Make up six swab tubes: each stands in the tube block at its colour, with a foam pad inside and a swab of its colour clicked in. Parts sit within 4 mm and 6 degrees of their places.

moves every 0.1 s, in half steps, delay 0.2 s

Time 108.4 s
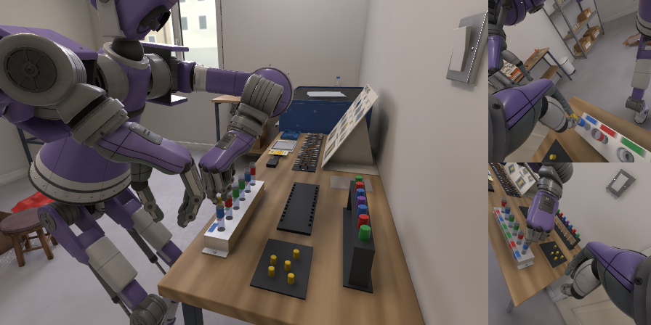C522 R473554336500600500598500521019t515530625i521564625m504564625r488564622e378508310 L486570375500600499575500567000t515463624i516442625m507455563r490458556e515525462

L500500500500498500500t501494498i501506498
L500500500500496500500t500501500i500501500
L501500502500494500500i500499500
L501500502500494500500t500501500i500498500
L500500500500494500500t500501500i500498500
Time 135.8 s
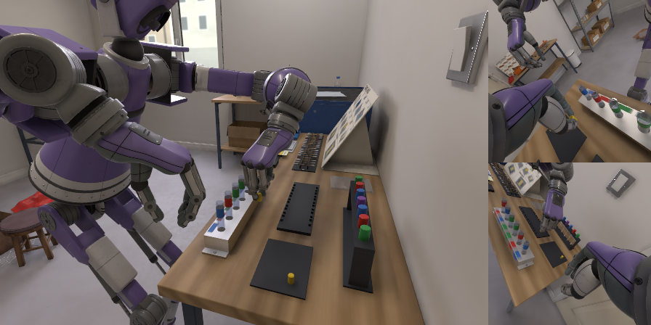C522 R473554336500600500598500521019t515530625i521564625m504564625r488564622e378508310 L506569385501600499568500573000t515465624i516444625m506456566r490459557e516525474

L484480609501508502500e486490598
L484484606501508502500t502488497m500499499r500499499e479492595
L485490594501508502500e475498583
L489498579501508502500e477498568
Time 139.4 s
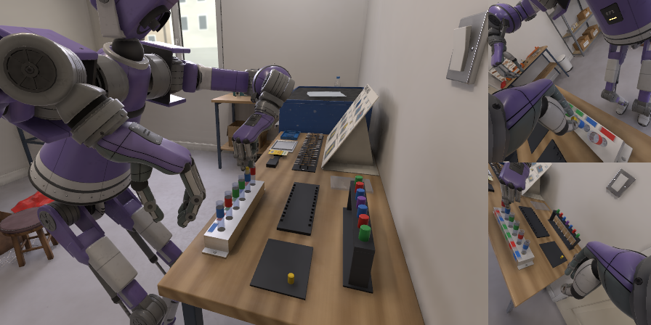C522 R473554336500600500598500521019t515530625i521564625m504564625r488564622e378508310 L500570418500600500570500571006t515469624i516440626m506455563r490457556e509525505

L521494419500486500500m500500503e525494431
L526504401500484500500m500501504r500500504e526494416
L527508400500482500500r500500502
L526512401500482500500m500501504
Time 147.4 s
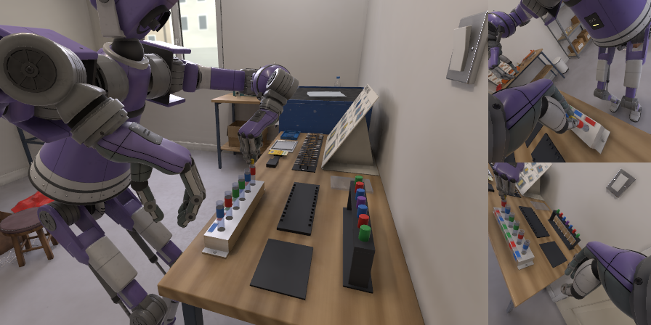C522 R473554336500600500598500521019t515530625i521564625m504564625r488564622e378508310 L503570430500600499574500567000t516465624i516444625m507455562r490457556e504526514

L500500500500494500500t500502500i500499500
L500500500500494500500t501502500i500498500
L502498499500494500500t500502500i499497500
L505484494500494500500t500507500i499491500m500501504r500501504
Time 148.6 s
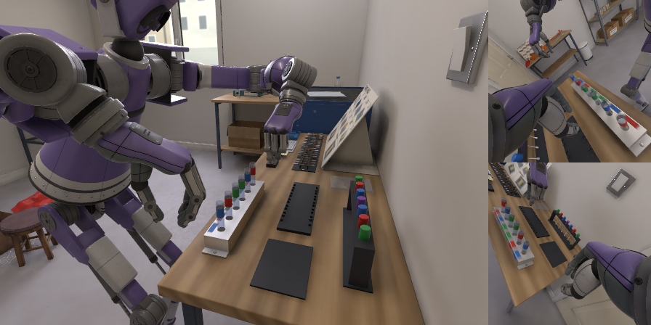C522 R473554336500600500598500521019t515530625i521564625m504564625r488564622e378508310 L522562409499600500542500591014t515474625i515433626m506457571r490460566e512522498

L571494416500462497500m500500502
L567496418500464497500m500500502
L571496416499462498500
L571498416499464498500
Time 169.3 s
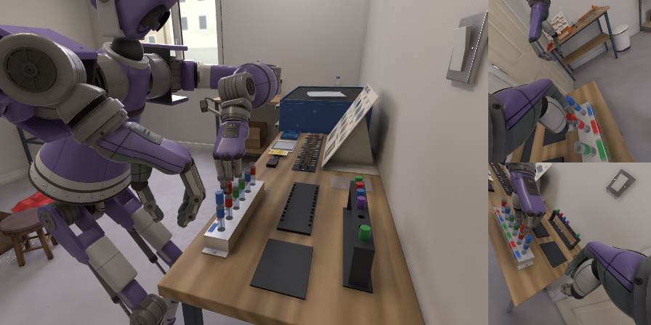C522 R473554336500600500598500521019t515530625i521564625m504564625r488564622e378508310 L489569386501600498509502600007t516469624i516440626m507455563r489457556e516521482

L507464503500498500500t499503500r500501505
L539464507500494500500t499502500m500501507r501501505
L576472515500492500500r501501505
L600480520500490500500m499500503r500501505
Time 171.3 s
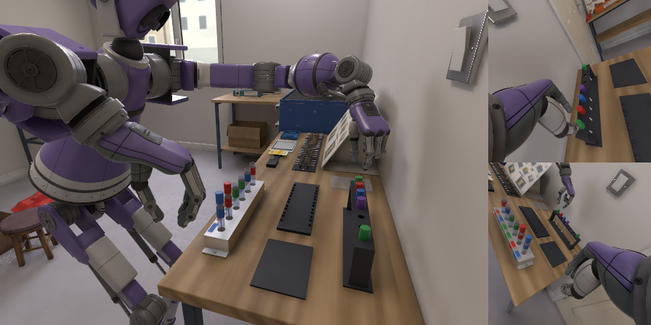C522 R473554336500600500598500521019t515530625i521564625m504564625r488564622e378508310 L568563402499600500480500598013t515473624i515433626m506457574r490460566e516520480

hold
L502516499
L502530499500498500500
L500540500
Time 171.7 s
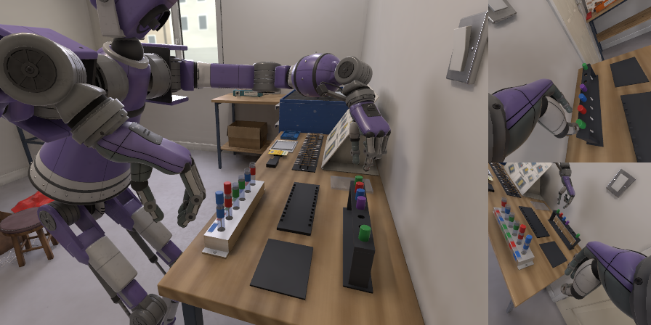C522 R473554336500600500598500521019t515530625i521564625m504564625r488564622e378508310 L568564402500600500480500598013t515473624i515433626m506457574r490460566e516520480

L500540500e500512500
L500532500
L502518499
L500510500
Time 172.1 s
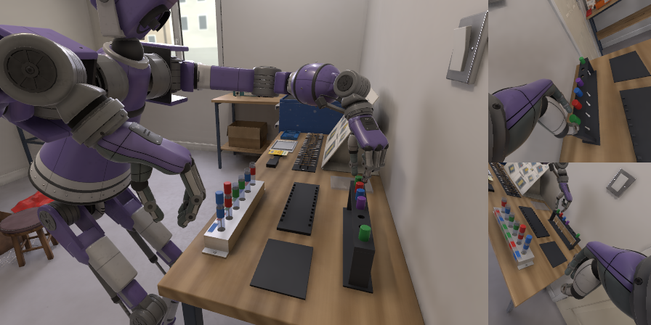C522 R473554336500600500598500521019t515530625i521564625m504564625r488564622e378508310 L568571402500600500479500598013t515473624i515433626m506457574r490460566e516523480

hold
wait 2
L500500500500498500500t500495500i501507500
L500500500500496500500
Lt499495500i500508500
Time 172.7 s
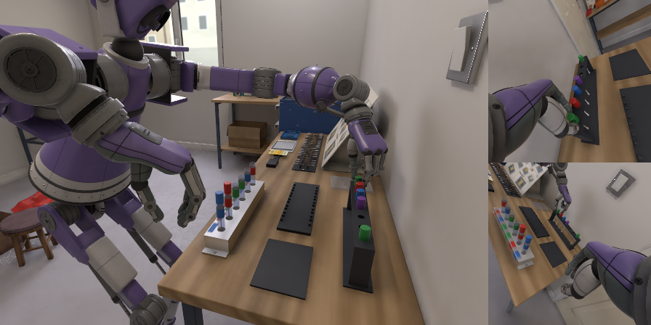C522 R473554336500600500598500521019t515530625i521564625m504564625r488564622e378508310 L568573402500600500479500598013t515473624i515433626m506457574r490460566e516524480

Lt499495500i500507500
Lt500497499i500506498
L500496500t502490497i502511496m500500498r500499498
L498482501t502483494i503516493m500500497r500500497
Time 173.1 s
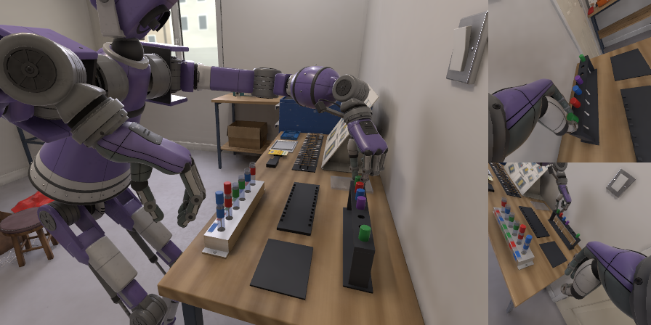C522 R473554336500600500598500521019t515530625i521564625m504564625r488564622e378508310 L568573402500600500477500597005t514469625i515440627m506457574r490460566e516524480

L500462500t502481493i503516493m500500497
L499442498t502481494i503517493m500500497r500500497
L499430498m500500497r500500497
L500426500m500500497
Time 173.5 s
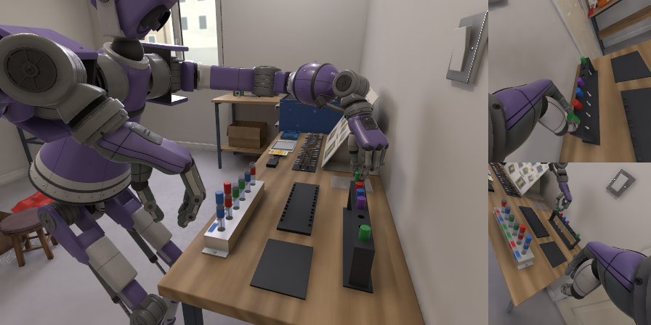C522 R473554336500600500598500521019t515530625i521564625m504564625r488564622e378508310 L568567402500600500477500597003t515468624i516442625m506456571r490460563e516520481

L496424501500504500500m500500497r500499497
L464432498500516500500e498464511
L432440497500530500500m500500497r500499497
L409458496501534502500
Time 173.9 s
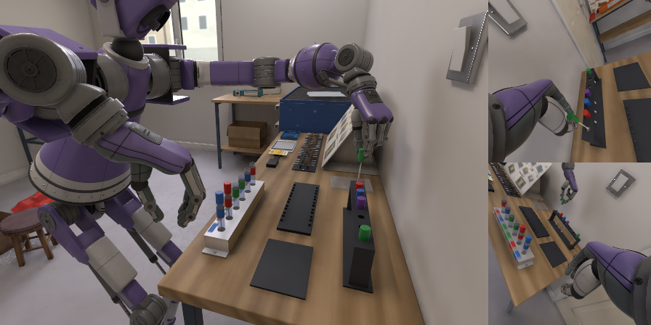C522 R473554336500600500598500521019t515530625i521564625m504564625r488564622e378508310 L567551402500600500480500598003t514468624i516442625m507456568r490459559e516513481

L397474497501536502500t504482494m500500497r500499498
L391484494501536502500e495498528
L392490493500536503500e496498522
L391494494500536503500m500499498r500499499
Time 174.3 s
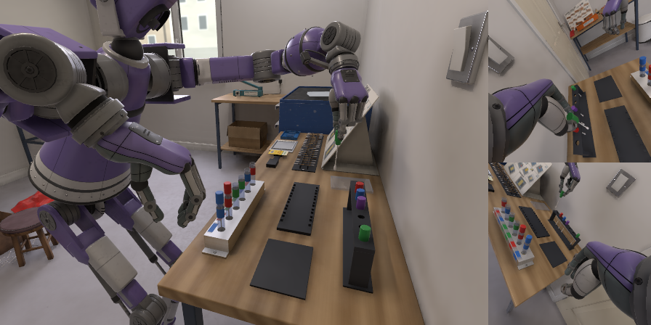C522 R473554336500600500598500521019t515530625i521564625m504564625r488564622e378508310 L547543401501600500505500600003t514468624i516442625m507456565r490458557e515511487

L389498495501536502500
L391500494500536500500
L391504494500536503500e500504500
L393508494500534503500e501502494
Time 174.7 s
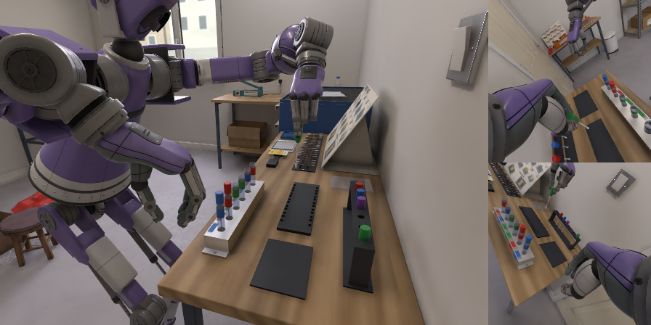C522 R473554336500600500598500521019t515530625i521564625m504564625r488564622e378508310 L523541399501600500531500595004t515468624i516442625m507455563r490457556e515512490

L393510494500534503500
L409516496501530502500
L426522496501526502500
L459524497498516501500
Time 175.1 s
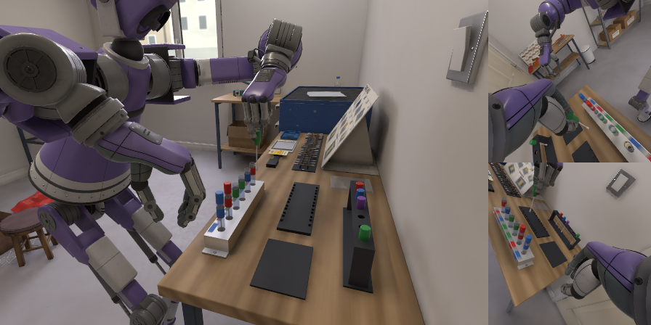C522 R473554336500600500598500521019t515530625i521564625m504564625r488564622e378508310 L501543398500600500554500584004t515468624i516442625m507455562r490457556e515513487

L486524500
L498514501
L500504500501500502500
hold
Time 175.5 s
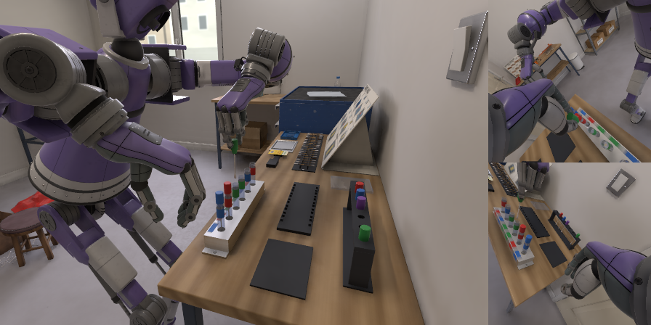C522 R473554336500600500598500521019t515530625i521564625m504564625r488564622e378508310 L493548397500600499562500579004t515468624i516442625m507455562r490457556e516516486

hold
L499502498497500500500
L498504497495500496500
L499512498
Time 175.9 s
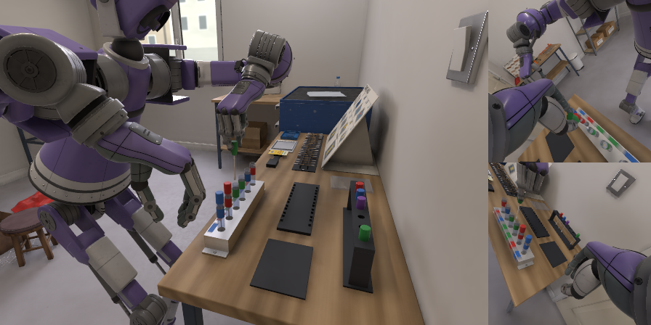C522 R473554336500600500598500521019t515530625i521564625m504564625r488564622e378508310 L493548397500600500562500579004t515468624i516442625m507455562r490457556e516516486

L500522500
L500536500e499514508
L501548502e497518507
L501552502e497526510
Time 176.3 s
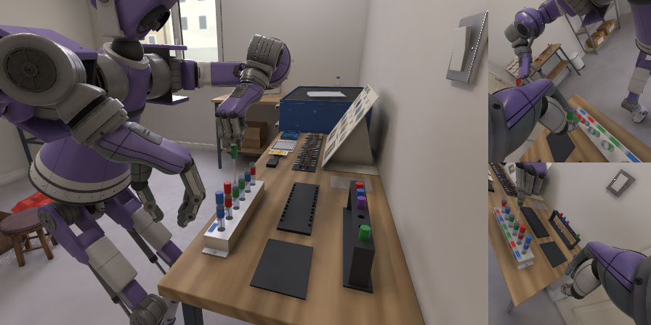C522 R473554336500600500598500521019t515530625i521564625m504564625r488564622e378508310 L493552397501600498562501578004t515468624i516442625m507455562r490457556e515518487

L500554500e497528510
L500540500
L500526500
L500512500
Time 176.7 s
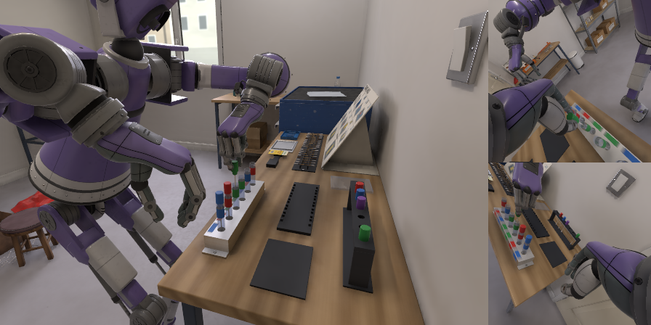C522 R473554336500600500598500521019t515530625i521564625m504564625r488564622e378508310 L493563397501600498562501579004t515468624i516442625m507455562r490457556e515524488

L500504500
hold
hold
L500502500
L500506500
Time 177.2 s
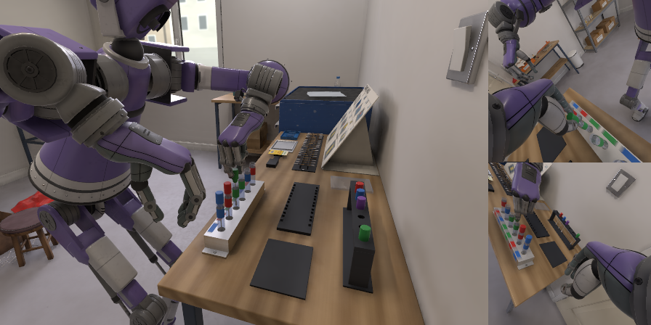C522 R473554336500600500598500521019t515530625i521564625m504564625r488564622e378508310 L493565397501600498562501579004t515468624i516442625m507455562r490457556e515524488

L500508500
L500510500
L500510500
L500508500
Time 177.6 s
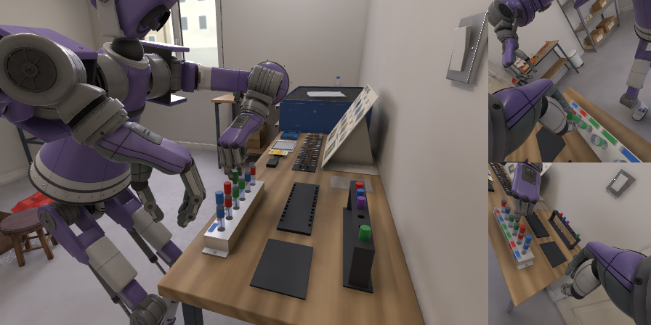C522 R473554336500600500598500521019t515530625i521564625m504564625r488564622e378508310 L493567397501600498562501578004t515468624i516442625m507455562r490457556e514525488

L500508500
L500508500
L502506499
hold
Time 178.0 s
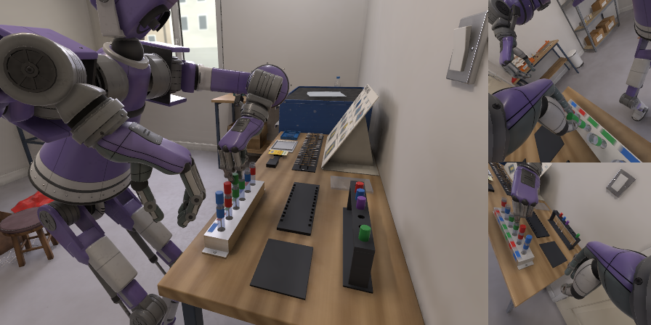C522 R473554336500600500598500521019t515530625i521564625m504564625r488564622e378508310 L493568397501600498562501578004t515468624i516442625m507455562r490457556e514526488

L500504500
hold
Lt505482494i503517494
L501500502
L501496502
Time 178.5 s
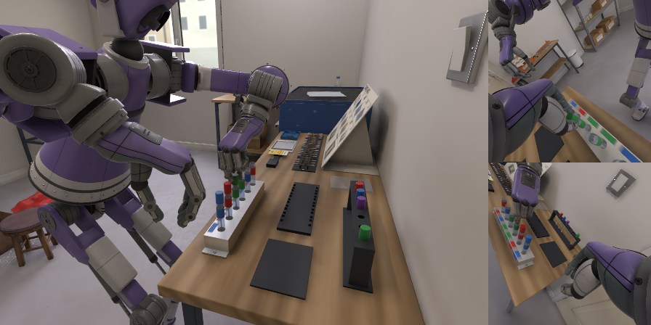C522 R473554336500600500598500521019t515530625i521564625m504564625r488564622e378508310 L493569397501600497562501578004t515467624i516442626m507455562r490457556e514526488

L500494500
hold
hold
hold
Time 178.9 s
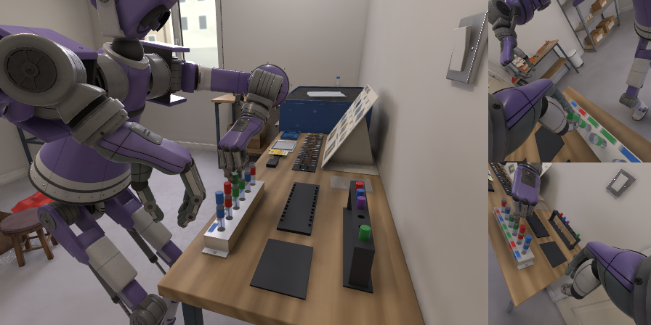C522 R473554336500600500598500521019t515530625i521564625m504564625r488564622e378508310 L493568397501600498562501579004t517467624i518441626m507455562r490457556e514526488

L500504500
L500508500
L500508500
hold
hold
